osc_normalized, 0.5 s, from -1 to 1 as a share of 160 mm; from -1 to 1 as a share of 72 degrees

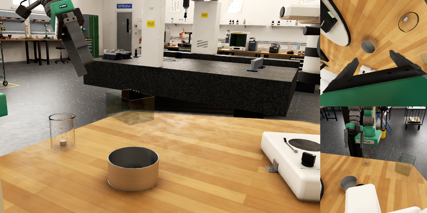R 110 -547 256, 3 -48 -88, 58 72 -38, 110. Camera -396 -1033 340, 85 45 -26, 48 -88 4

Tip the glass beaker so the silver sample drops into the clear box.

[0.067, 0.161, -0.159, -0.152, -0.133, -0.193, -1.00]
